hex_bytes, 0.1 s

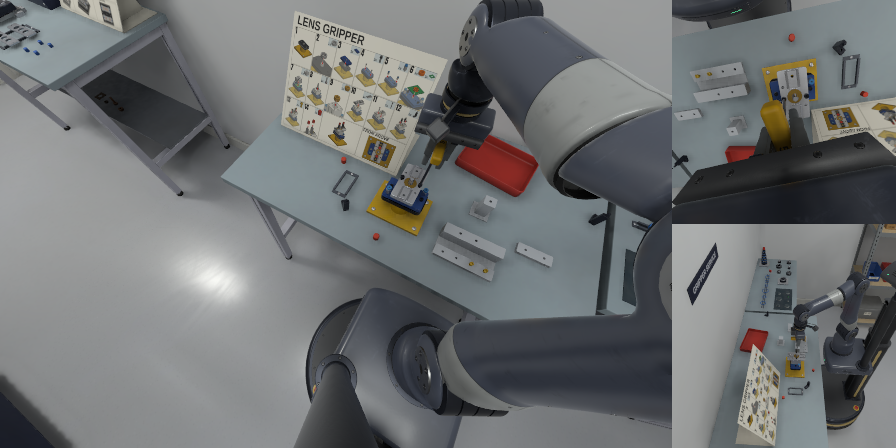R 197 397 337, 0 100 -1, -92 0 39, 17. Base. Head 30 64. Camera 611, 0 90 44, 100 0 0

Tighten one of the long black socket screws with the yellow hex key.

802805816800800800FFF800800800800800
